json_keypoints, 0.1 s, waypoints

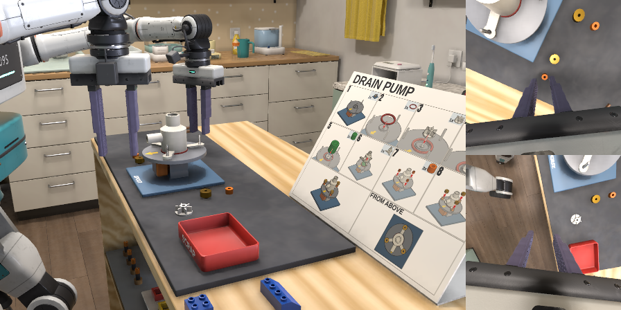R 441 -264 158, 0 0 -100, 100 0 0, 44. L 577 118 88, 0 0 -100, -83 56 0, 27. Camera 613 -1081 416, 4 95 -32, 100 -4 0
{"right": {"points": [440.6, -263.8, 278.4, 409.0, -263.9, 158.3, 473.2, -264.1, 158.5]}, "left": {"points": [576.9, 118.2, 208.4, 557.6, 131.1, 88.3, 596.6, 104.8, 88.4]}}

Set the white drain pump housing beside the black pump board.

{"right": {"points": [442.1, -263.4, 277.5, 409.9, -263.8, 157.5, 474.0, -263.4, 157.4]}, "left": {"points": [565.9, 98.7, 238.4, 543.6, 115.0, 118.3, 588.8, 81.8, 118.5]}}
